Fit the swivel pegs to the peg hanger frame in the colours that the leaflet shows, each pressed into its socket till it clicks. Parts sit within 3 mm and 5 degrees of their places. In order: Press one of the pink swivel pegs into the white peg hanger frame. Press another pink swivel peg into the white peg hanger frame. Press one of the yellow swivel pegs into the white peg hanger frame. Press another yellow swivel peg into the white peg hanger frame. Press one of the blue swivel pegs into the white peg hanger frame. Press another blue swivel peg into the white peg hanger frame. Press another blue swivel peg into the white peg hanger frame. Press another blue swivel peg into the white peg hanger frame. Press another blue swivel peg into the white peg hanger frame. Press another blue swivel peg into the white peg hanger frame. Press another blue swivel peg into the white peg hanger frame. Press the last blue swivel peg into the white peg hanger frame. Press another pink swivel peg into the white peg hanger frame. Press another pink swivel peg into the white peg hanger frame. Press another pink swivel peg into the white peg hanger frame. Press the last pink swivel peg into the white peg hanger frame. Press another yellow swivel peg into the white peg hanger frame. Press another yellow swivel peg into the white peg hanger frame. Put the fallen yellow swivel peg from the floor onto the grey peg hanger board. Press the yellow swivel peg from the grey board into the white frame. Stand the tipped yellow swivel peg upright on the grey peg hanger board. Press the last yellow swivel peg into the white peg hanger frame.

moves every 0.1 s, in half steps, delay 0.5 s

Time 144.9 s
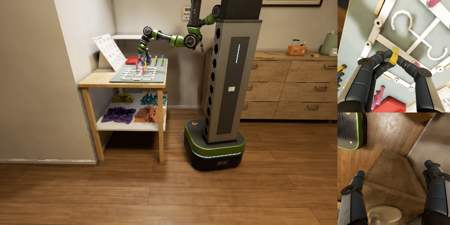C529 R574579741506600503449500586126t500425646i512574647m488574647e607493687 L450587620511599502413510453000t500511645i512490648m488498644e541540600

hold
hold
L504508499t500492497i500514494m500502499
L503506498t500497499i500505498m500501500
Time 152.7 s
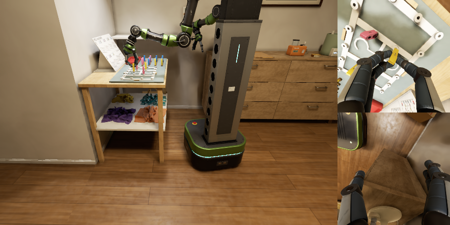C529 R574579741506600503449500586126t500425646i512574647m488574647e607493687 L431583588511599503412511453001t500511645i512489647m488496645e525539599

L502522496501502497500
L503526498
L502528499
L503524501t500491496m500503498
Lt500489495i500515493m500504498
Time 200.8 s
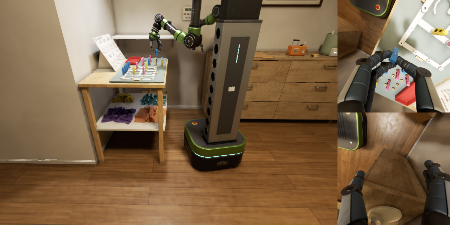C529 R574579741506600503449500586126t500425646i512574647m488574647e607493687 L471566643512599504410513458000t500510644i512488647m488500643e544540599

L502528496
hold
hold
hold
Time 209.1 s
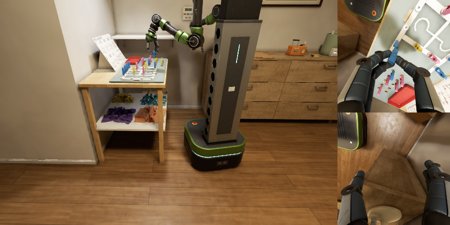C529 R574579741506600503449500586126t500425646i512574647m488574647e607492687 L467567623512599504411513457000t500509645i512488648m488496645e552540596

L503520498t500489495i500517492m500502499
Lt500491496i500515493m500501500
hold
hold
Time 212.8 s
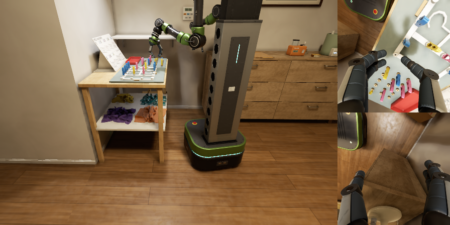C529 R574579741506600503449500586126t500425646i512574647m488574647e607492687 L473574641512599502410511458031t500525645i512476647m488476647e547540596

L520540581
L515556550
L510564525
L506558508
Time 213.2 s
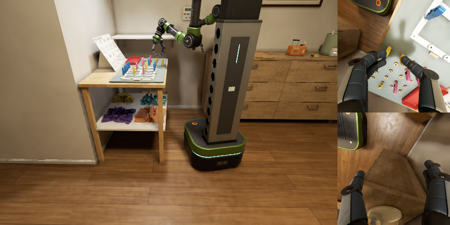C529 R574579741506600503449500586126t500425646i512574647m488574647e607493687 L478574661510599503409511460031t500525645i512476647m488476647e541540602

L503544501
L502530499
L502516499
hold
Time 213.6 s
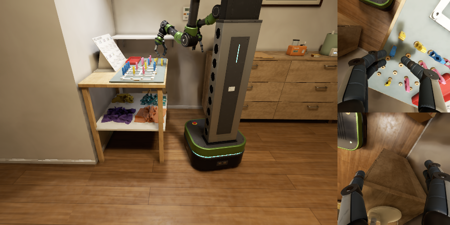C529 R574579742506600503449500586126t500425646i512574647m488574647e607493687 L481581677510599503408511462031t500525645i512476647m488476647e537540609

hold
hold
Lt500496500i500505500m500504500
Li500506500m500505500
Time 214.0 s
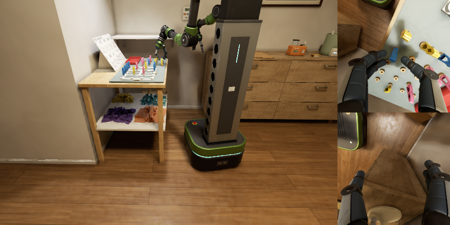C529 R574579741506600503449500586126t500425646i512574647m488574647e607493687 L481588677510599504408511462031t500525645i512476647m488476647e538540609

Lt500496500i500506500m500505500
Lt500496500i500506500m500505500
Lt500496500i500506500m500505500
Lt500496500i500506500m500505500
Lt500496500i500506500m500505500
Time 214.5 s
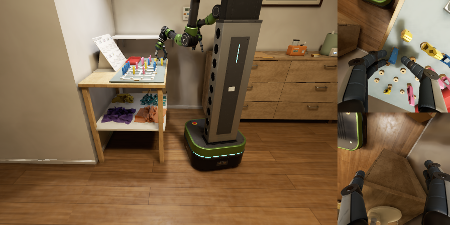C529 R574579741506600503449500586126t500425646i512574647m488574647e607493687 L481590677510599504408511462030t500524645i512477647m488477647e538540608

Lt500496500i500506500m500505500
Lt500496500i500506499m500505500
Lt500501500i500501499m500505500
Lt500501500m500505500
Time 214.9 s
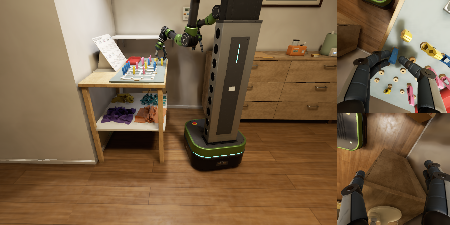C529 R574579741506600503449500586126t500425646i512574647m488574647e607493687 L481589677510599504408511462017t500519645i512485647m488483647e538540608

Lm500505500
Lt500496499i500504499m500502499
Lt500490496i500508497m500505497
Lt500485493i500512495m500508495
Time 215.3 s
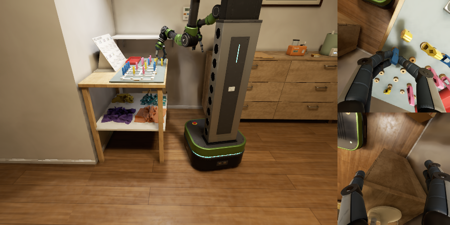C529 R574579741506600503449500586126t500425646i512574647m488574647e607493687 L481589677510599504408511462008t500515646i512490647m488490647e538540608

Lt500486494i500513495
Li500514494
L502496499t500491497i500513495m500503499
L502492499t500493498i500511496m500501500
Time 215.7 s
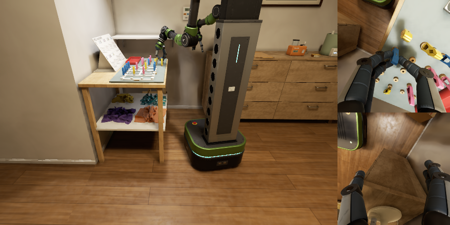C529 R574579741506600503449500586126t500425646i512574647m488574647e607493687 L481589677510599504408511462007t500516646i512490647m488494647e538540608

L502480499
L502464499m500502499
L501436497t500492497i500512495m500503499
L500412493
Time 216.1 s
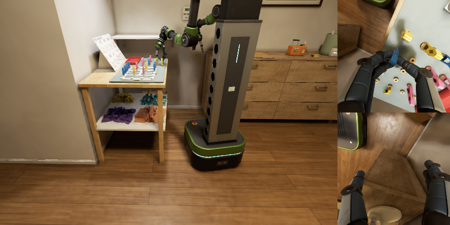C529 R574579741506600503449500586126t500425646i512574647m488574647e607493687 L481590677510599504408511462001t500512644i512490647m488497644e538540608

L499398477
L495402455t500490496i500513494m500503498
L489426420t500489495i500514494m500504498
L484452392499498498500t500488494i500515493m500505497
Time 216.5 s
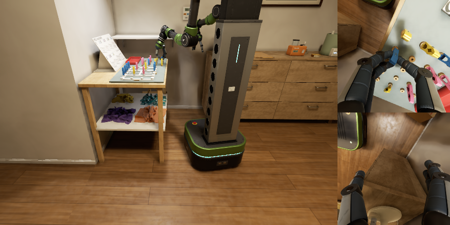C529 R574579741506600503449500586126t500425646i512574647m488574647e607493687 L481587677510599504408511462002t500512645i512490647m488496645e538540609

L480476373499496498500t500488495m500505498
L479490364497496499500i500516493
L478496362497496499500
L480498361497496499500
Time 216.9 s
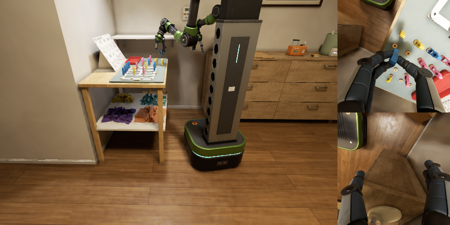C529 R574579741506600503449500586126t500425646i512574647m488574647e607493687 L480571673510599505408511462002t500512645i512490647m488497644e537540608

L480498361497496499500
L480498361497496499500
L478500359497496499500
L478500359
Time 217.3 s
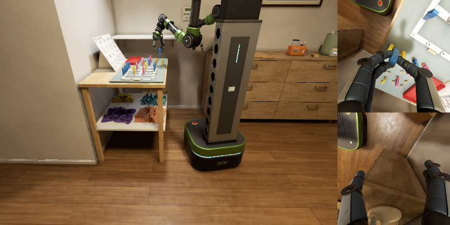C529 R574579741506600503449500586126t500425646i512574647m488574647e607493687 L477566656511599505409512461001t500512644i512490647m488497644e542540601

L478502359497496499500
L479506364
L481524377497496499500
L485546396
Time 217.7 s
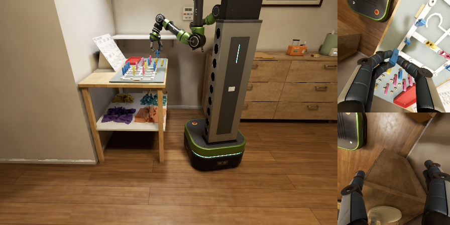C529 R574579741506600503449500586126t500425646i512574647m488574647e607492687 L473566633512599504410512459001t500512644i512490647m488497644e551540595

L490568429
L495578457
L499568481
L502550492
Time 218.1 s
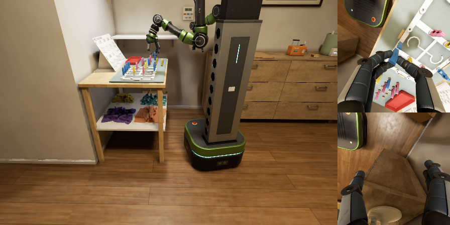C529 R574579741506600503449500586126t500425646i512574647m488574647e607492687 L469567608513599504411513457001t500512644i512490647m488497644e557539597

L503528498t500491496i500515493m500502499
Lt500493498i500513494m500501500
hold
hold
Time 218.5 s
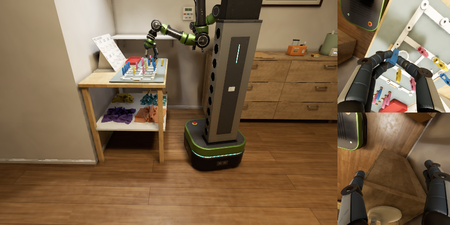C529 R574579741506600503449500586126t500425646i512574647m488574647e607492687 L467576597513599503411513456001t500512644i512490647m488497644e559539599

hold
L503508498498498501500
L506516498
L506522498499498503500
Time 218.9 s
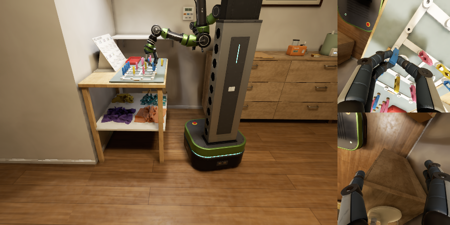C529 R574579741506600503449500586126t500425646i512574647m488574647e607492687 L467583596513599503411513456001t500512644i512490647m488497645e561539599

L504524499
L502526499
L502528499
L503524498t500492496i500514494
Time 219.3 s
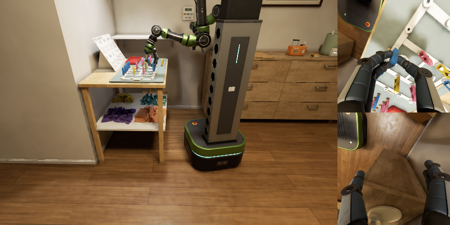C529 R574579741506600503449500586126t500425646i512574647m488574647e607492687 L467583596512599503411512455002t500512645i512490647m488497645e562539599

Lt500490496m500502499
L504512499t500489495i500516493m500504498
hold
hold
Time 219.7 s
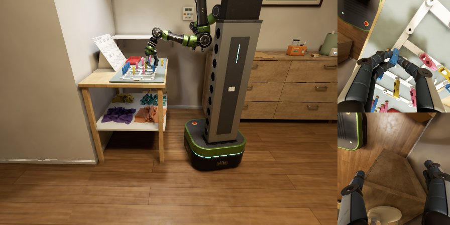C529 R574579741506600503449500586126t500425646i512574647m488574647e607492687 L467587596511599502412511455001t500512645i512490647m488497645e563538599

L502508499t500492497i500513495m500503499
L502504499t500497499i500504498m500501499
L502502499t500501500i500499500m500499500
L503498498t500502500i500498500m500498500
